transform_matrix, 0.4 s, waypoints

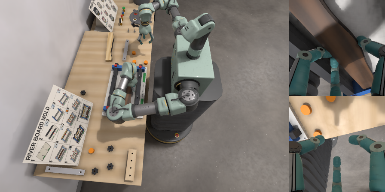R 293 -358 164, 0 0 -100, -72 -70 0, 56, tips 0 -36 146, 31 18 147, -31 18 146. L 375 6 52, 5 -1 -100, 100 -8 5, 41, tips 0 51 146, 6 -15 141, -13 -14 142. Base. Camera 228 521 1002, 4 -43 -90, -100 -7 -1
right matrix: 0.698 -0.716 0.002 0.293 -0.716 -0.698 0.005 -0.358 -0.002 -0.005 -1.000 0.164; gripper: 0.056; thumb: 0.000 -0.036 0.146; index: 0.031 0.018 0.147; middle: -0.031 0.018 0.146
left matrix: 0.082 0.995 0.050 0.375 0.997 -0.082 -0.009 0.006 -0.005 0.050 -0.999 0.052; gripper: 0.041; thumb: 0.000 0.051 0.146; index: 0.006 -0.015 0.141; middle: -0.013 -0.014 0.142
base: 0.000 0.000 0.000

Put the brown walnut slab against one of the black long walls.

right matrix: 0.698 -0.716 0.002 0.293 -0.716 -0.698 0.003 -0.358 -0.001 -0.004 -1.000 0.164; index: 0.031 0.018 0.146
left matrix: 0.082 0.995 0.051 0.374 0.997 -0.081 -0.009 0.005 -0.005 0.052 -0.999 0.041; gripper: 0.027; thumb: 0.000 0.008 0.131; index: 0.013 0.014 0.135; middle: -0.014 0.011 0.135
